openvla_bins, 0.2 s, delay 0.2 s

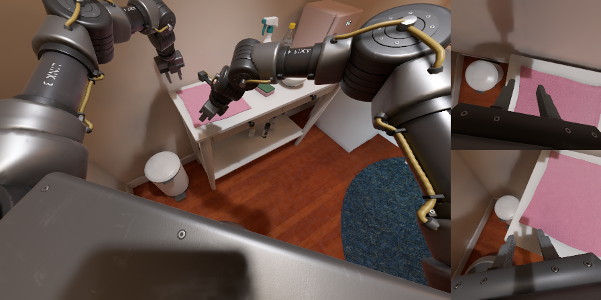R -78 -142 596, -45 19 87, 49 -77 42, 42. L -246 -351 735, -9 28 96, 89 -41 20, 42. Camera 1321, 0 -55 -83

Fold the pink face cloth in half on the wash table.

114 130 146 132 135 149 97 124 132 144 128 128 128 97
